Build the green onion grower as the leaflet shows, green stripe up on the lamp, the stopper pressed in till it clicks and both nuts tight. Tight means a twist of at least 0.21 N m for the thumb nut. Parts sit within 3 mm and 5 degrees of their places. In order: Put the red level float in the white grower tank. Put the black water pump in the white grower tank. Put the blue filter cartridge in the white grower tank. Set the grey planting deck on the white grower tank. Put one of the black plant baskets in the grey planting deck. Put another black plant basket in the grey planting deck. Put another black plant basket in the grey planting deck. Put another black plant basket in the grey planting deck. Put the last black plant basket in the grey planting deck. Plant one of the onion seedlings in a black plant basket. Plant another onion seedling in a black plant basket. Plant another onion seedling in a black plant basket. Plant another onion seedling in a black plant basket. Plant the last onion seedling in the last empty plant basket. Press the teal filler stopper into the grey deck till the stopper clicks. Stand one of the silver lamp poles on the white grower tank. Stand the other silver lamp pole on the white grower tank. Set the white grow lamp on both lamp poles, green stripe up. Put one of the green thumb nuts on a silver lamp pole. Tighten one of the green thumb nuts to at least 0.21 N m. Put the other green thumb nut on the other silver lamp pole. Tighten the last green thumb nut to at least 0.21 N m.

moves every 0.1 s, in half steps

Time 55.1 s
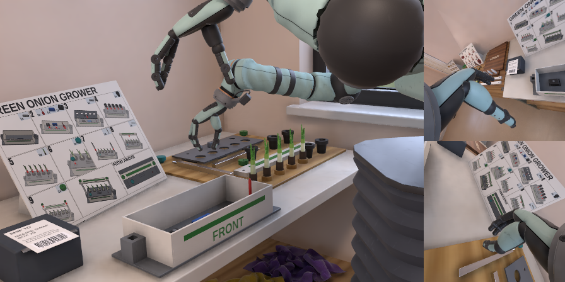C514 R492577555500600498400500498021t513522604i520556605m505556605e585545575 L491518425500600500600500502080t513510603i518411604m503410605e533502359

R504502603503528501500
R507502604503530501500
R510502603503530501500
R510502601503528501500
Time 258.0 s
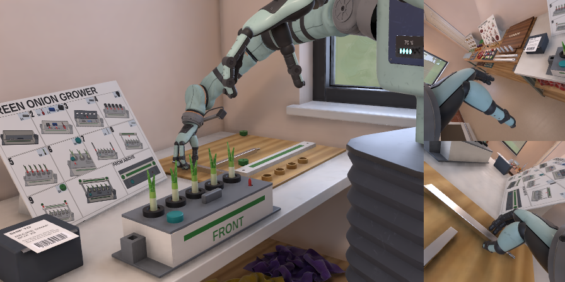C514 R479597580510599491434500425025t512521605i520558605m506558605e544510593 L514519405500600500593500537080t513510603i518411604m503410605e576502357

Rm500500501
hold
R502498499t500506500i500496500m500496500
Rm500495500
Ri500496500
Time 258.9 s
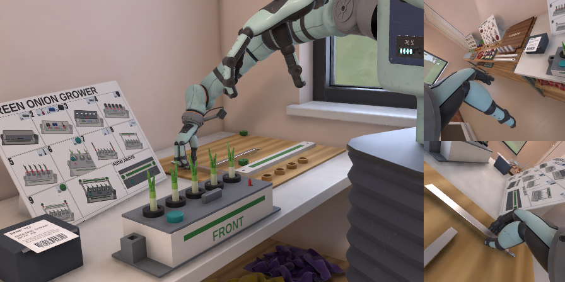C514 R479597580510599491434500425012t513528605i520552605m506552605e544510593 L514519405500600500593500537080t513510603i518411604m503410605e576502357

Rt501504498i500499499
Rt501509497i499497499m499497499
Rt501512496i499495498m499496498
R504494500t501511497i499495499
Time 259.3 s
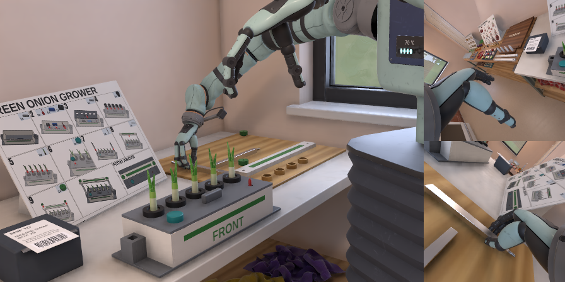C514 R479597580510599491434500425010t513529604i520552605m505552605e544510593 L514519405500600500593500537080t513510603i518411604m503410605e576502357

R504486498
R505474496
R508460492t501509497
R511448491
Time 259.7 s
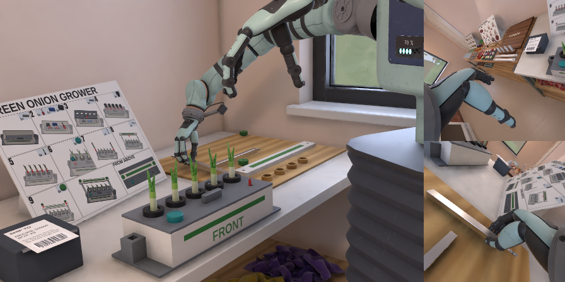C514 R479592580510599492434500425010t513530604i520552605m505552605e545505594 L513519405500600500593500537080t513510603i518411604m503410605e576502357

R515442489
R514454492
R507476497
hold
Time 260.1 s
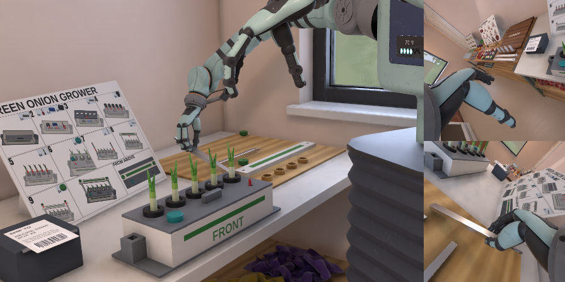C514 R481583578509599492434500425010t513530604i520552605m505552605e547496595 L514518405500600500593500537080t513510603i518411604m503410605e576502357

hold
hold
R503474492500498500500t501514495i499492497m500494497
R502450479503492503500t501515494i499491497m500493497
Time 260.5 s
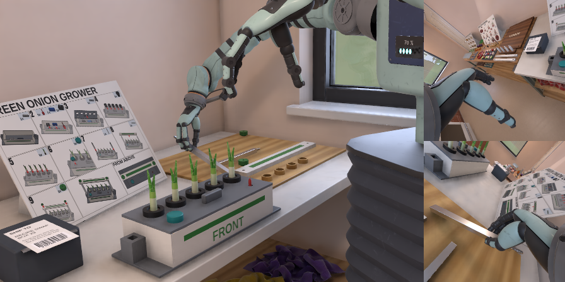C514 R481582578510599492434500424010t513530604i520552605m505552604e547494595 L513519405500600500593500537080t513510603i518411604m503410605e576502357

R499440452507484506500t501516494
R495438425508478508500
R492440414509474509500
R491442410511474510500
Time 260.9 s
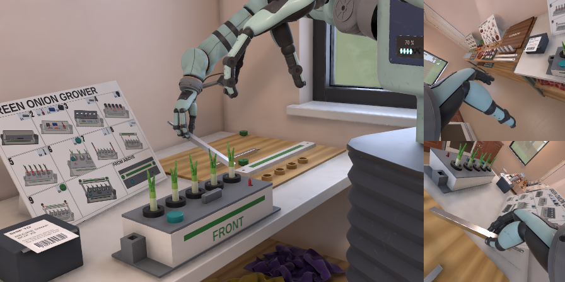C514 R479569564505600499447502415009t512530604i520551605m505551604e547485594 L514519405500600500593500537080t513510603i518411604m503410605e576502357

R490444408509474511500
R490444408507472512500
R492444407507472512500
R492446407507474512500
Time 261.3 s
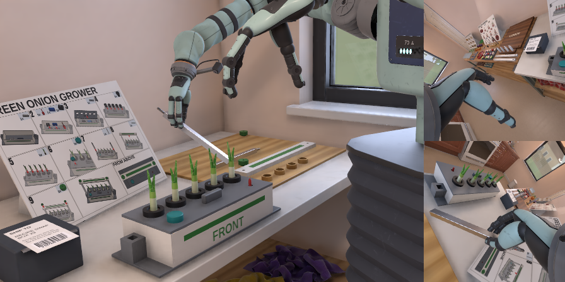C514 R476558544495600507465505406009t512530604i520551605m505551604e544483592 L514519405500600500593500537080t513510603i518411604m503410605e576502357

R493446405507474512500
R493446405506474515500
R493446405505472515500
R493444405504472514500
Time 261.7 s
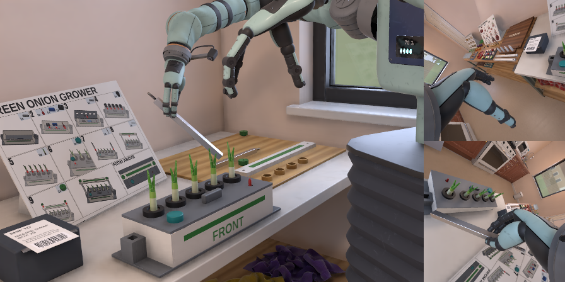C514 R474547523482598510485508401009t512530604i520551605m505551604e536488588 L514519405500600500593500537080t513510603i518411604m503410605e576502357

R491442406504474514500
R492444407505474515500
R494446407505474515500
R494448407502474514500
